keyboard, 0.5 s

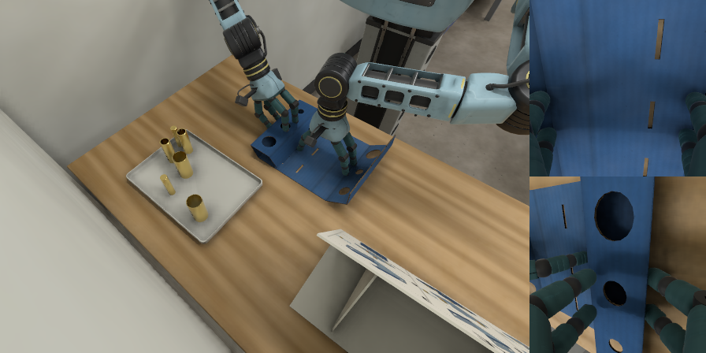R 27 551 541, 40 85 -33, -66 52 55, 40, tips 19 -26 131, 19 30 132, -19 30 131, -19 -28 131. L 134 576 454, 5 100 -5, -77 7 64, 112, tips 19 66 131, 19 -66 131, -19 -66 131, -19 66 131. Base. Camera 594, -3 83 56, 100 3 0

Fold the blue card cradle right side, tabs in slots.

R> d9 r6 s7 i4 j5 x7 index 0 -9 -2 middle 0 -7 -2 L> a1
